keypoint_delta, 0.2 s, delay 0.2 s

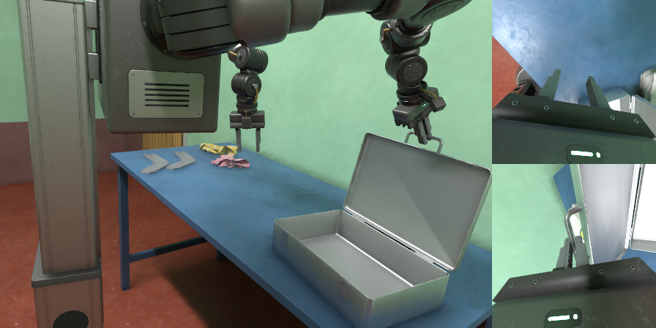R 476 178 939, 52 82 26, -73 58 -37, 8. L 33 307 1204, 12 99 8, 99 -11 -10, 50. Base. Camera 541, 2 29 96, 100 -8 0

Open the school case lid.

R509504505496503499503498502 L500500501 B500500500
